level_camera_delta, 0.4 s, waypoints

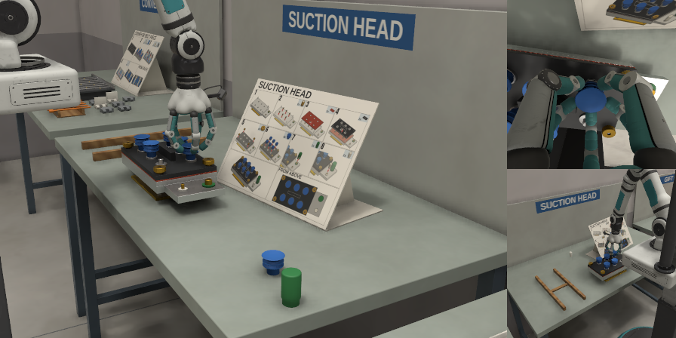R -158 403 1422, 0 100 2, -29 2 -96, 42, tips 0 -29 146, 26 -9 146, 17 23 146, -18 24 147, -28 -10 146. Base. Camera 526, 0 31 95, 100 0 0

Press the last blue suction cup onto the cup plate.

R499488500500500500513t500493500i508498500m505506500r497505500l493499500 B500500500
